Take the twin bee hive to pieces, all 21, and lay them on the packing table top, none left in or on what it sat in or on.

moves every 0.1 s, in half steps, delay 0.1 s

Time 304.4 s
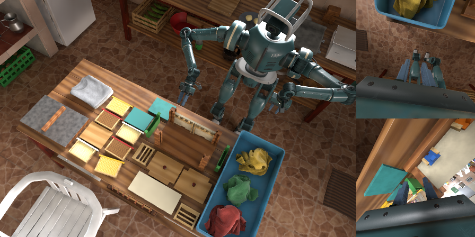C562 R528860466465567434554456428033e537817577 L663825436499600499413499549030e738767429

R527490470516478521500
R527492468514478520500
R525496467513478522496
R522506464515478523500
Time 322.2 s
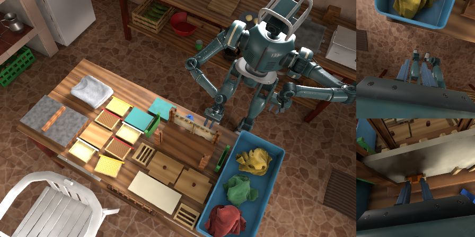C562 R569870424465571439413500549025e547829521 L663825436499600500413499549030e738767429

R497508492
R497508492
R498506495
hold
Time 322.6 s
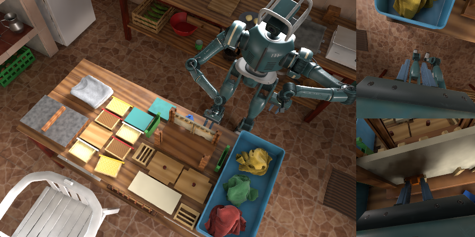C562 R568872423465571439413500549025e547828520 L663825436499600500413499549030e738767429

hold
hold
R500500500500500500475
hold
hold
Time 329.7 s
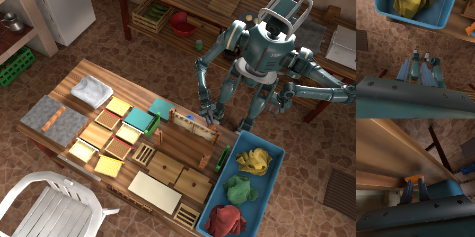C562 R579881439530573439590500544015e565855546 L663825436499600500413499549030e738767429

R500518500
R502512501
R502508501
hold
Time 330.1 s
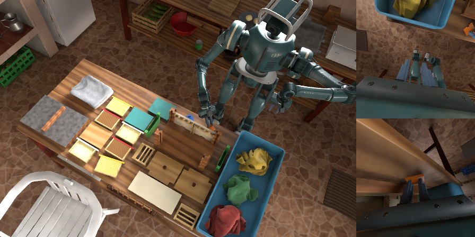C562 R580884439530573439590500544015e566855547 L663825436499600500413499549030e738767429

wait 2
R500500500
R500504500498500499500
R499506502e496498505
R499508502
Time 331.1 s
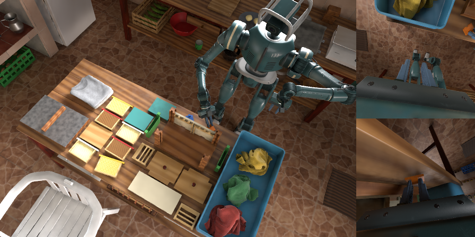C562 R580885439530572438590500544015e566855548 L663825436499600500413499549030e738767429

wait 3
R500500500502500501515
R500500500502502501510
hold
hold
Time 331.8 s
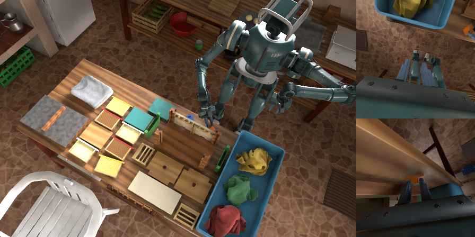C562 R579885439530573438590500544025e566855547 L663825436499600500413499549030e738767429

hold
hold
R499482502
R498462506500498500504
R491446507501494503500
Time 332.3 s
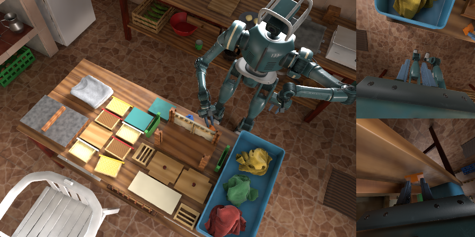C562 R579883439530573438590500543025e566855547 L663825436499600500413499549030e738767429

R487440506504492506500
R483438500511486511500
R481438495518482515500
R479438494521480519500
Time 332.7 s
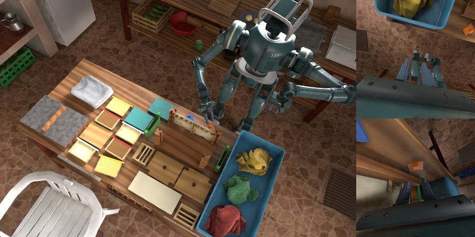C562 R576869440530579446585503552029e558849540 L663825436499600500413499549030e738767429

R478438496521480519504
R475440497519480518500
R478444496519480518500
R475446493519480518500
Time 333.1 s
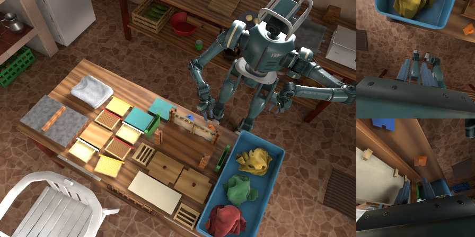C562 R571857439525589462576506564033e552839527 L663825436499600499413499549030e738767429

R473444487521480519504
R465448485521480519500
R461454479519480518500e485428443
R452460473519480518500e481414448
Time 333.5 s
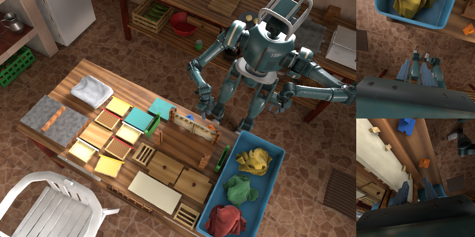C562 R566847436518596477567505574037e549830517 L663825436499600499413499549030e738767429

R449466465518480520500e486406447
R446470462518480520500e497404445
R448474463519482518503
R454488470514484514500
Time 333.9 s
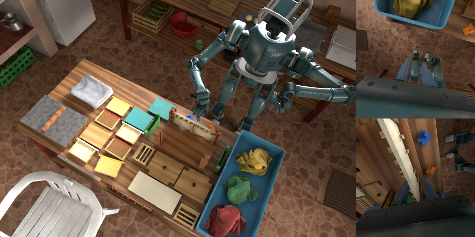C562 R555840429507599493555502584037e547811506 L663825436499600499413499549030e738766429

R467510479510488512500
R481528488
R493534495
R500534500500500500500
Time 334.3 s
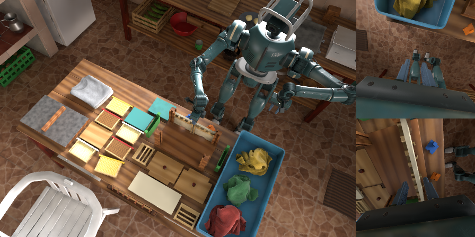C562 R549843425501600500549500587040e551805499 L663825436499600500413499549030e738766429

R501526503
R502516501
hold
hold
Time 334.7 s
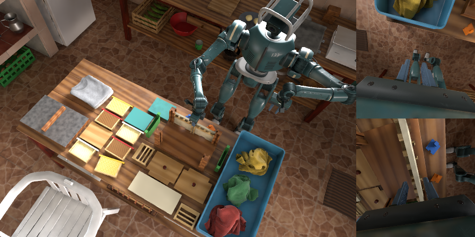C562 R549847426501600500549500587040e551806500 L663825436499600500413499549030e738766429

R500500500
hold
R498506499
R498510499499500502500
R499512497
R501512498
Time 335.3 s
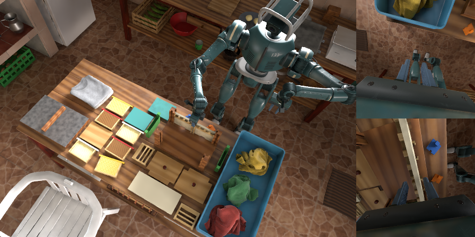C562 R549848425500600500548500587040e551807500 L663825436499600500413499549030e738766429

R501514498
R500514500
R500514500
R500512500
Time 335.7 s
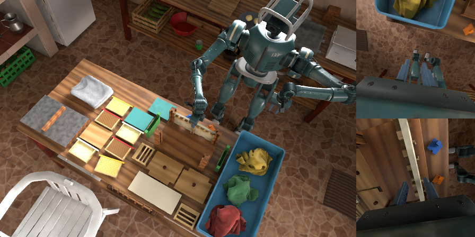C562 R549851425500600500548500587040e552808500 L663825436499600500413499549030e738766429

R500512500
R500512500
R500512500
R500510500
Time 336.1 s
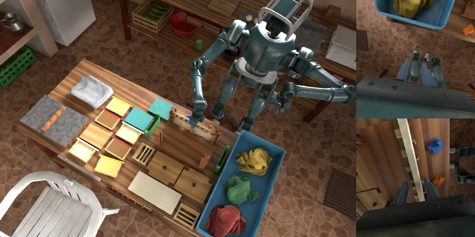C562 R549854425500600500548500587040e552809500 L663825436499600500413499549030e738766429

R500510500
R500512500
R500512500
R499512502
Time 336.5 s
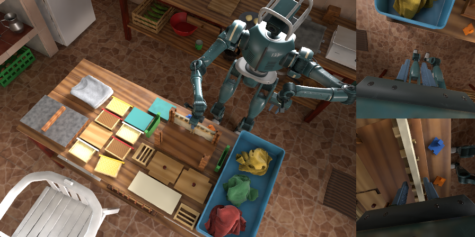C562 R549856425500600500549500587040e552810500 L663825436499600500413499549030e738766429

R499510502
R499508502
R500504500
hold
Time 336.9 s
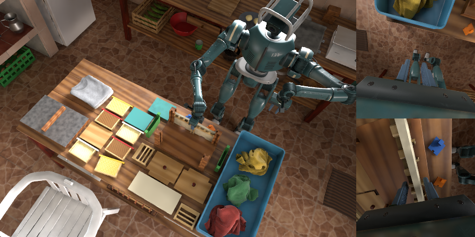C562 R549858425500600500548500587040e552811500 L663825436499600500413499549030e738766429

hold
R500500500500500500460
hold
hold
hold
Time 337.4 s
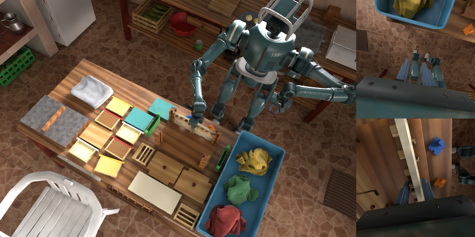C562 R549858425500600500549500587022e552811500 L663825436499600500413499549030e738766429

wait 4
R500498500
R500494500
R500490500
R501486498
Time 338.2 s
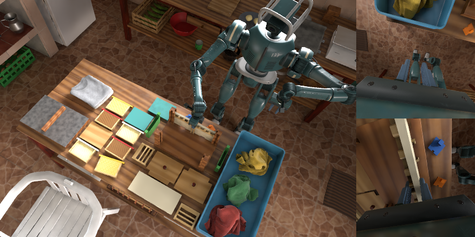C562 R549858425500600500548500587022e552811501 L663825436499600500413499549030e738766429

R502486501
R502488501
R500492500
R500494500
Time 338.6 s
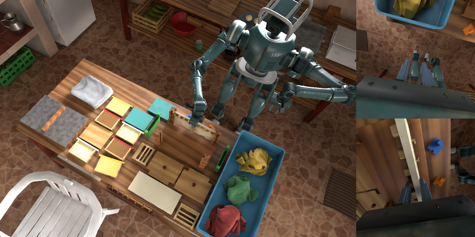C562 R549855425500600500549500587022e552810500 L663825436499600500413499549030e738766429

hold
hold
hold
R500484500e497502497 Le501510503
R500470500
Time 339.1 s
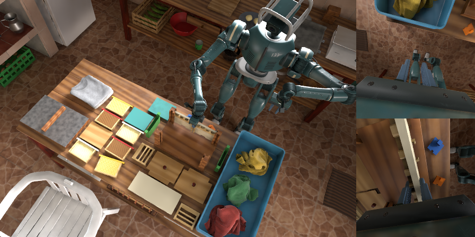C562 R549855425500600500549500587022e552810500 L663825436499600500413499549030e738766429

R501454498
R501444498
R500442500
R500442500
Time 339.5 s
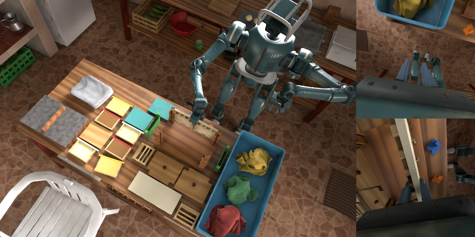C562 R549847425500600500549500587022e551807499 L663825436499600499413499549030e738767429

R500442500
R501442498
R499442497e498454495
R499440497
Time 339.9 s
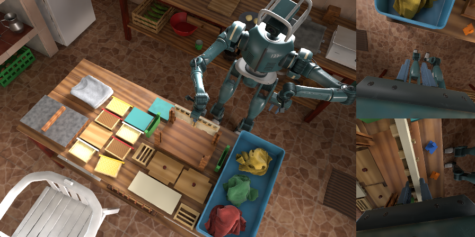C562 R549834425500600500549500587022e551799497 L663825436499600500413499549030e738767429

R498440499e496450499
R501444498e496452500
R500450500e497452503
R498454499
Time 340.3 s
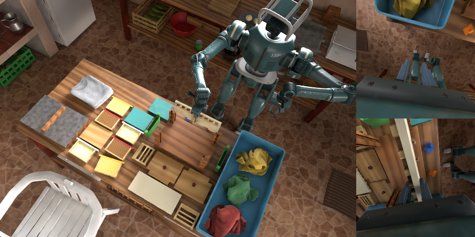C562 R549823425501600500549499587022e551791497 L663825436499600500413499549030e738767429

R498462499e502464501
R500474500
R497486501
R500492500
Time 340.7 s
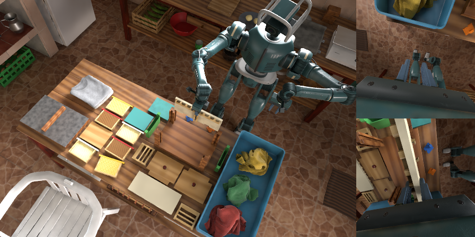C562 R549816425500600500549500587022e551784497 L663825436499600500413499549030e738768429

hold
hold
R491498522499500502500e475492527
R482498547e453484555
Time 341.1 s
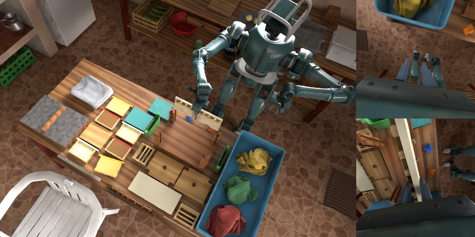C562 R549815425500600500548500587022e551783497 L663825436499600500413499549030e738768429

R469494570497500503500e438476579
R465494581496500500500e439482588
R463492586496500500500
R460498588497500501500
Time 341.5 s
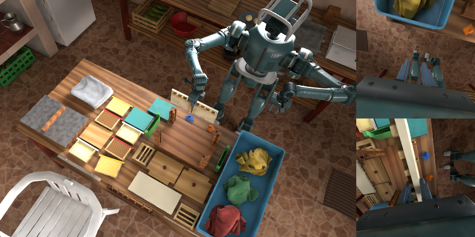C562 R542814440498600497548504587022e540780511 L663825436499600500413499549030e738767429

R453500585495500502500
R445504582492500503500
R435510574489500506500
R430514565488500508500
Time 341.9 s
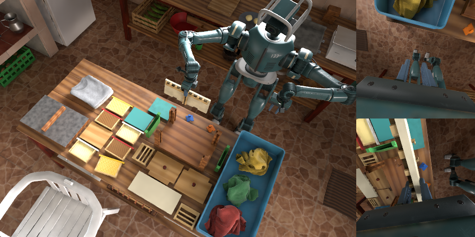C562 R532815457496600492548509587022e531782531 L663825436499600500413499549030e738767429

R426516559486500508500
R422516552486500508500
R421516549486500510500
R421518551484502509500
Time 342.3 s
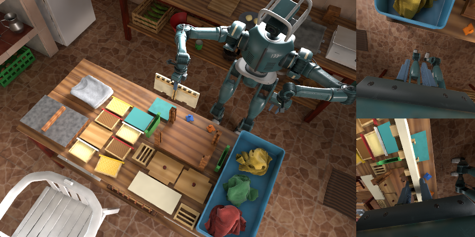C562 R517818469490598482547521586022e528786549 L663825436499600500413499549030e738767429

R422518554484502509500
R418518557483500511500
R419516555483500511500
R422516554484500509500
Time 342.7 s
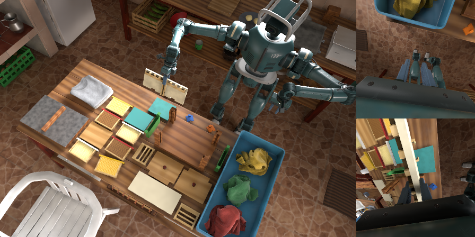C562 R498823482483593469545536582022e529789569 L663825436499600500413499549030e738767429

R422518552484500509500
R424518554484500509500
R424518554483502511500
R426516553483502511500
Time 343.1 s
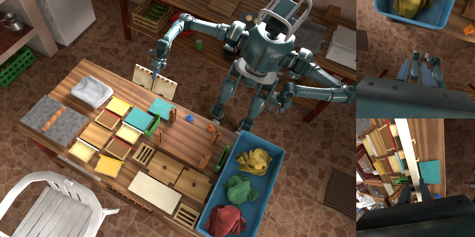C562 R484827492478589459543546578022e532790578 L663825436499600500413499549030e738767429

R424516552484500509500
R421518551484500509500
R422528547481500510500
R428540543480500512500
